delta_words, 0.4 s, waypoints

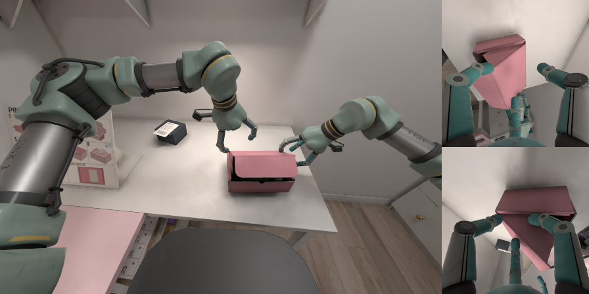R 262 396 407, -41 87 28, -62 -4 -78, 52, tips 0 -34 147, 30 17 146, -30 17 147. L 45 304 387, 23 93 27, -40 -17 90, 84, tips 0 50 147, 43 -25 146, -43 -25 146. Base. Camera 518, 0 67 75, 100 0 0

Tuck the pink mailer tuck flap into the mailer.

R down 1 tipaway 0 close 2t500500500i500501500m503501499 L right 71 down 4 near 49 tipaway 1 cw 16 tipleft 15 open 1t500500500i500500500m499499500 B500500500
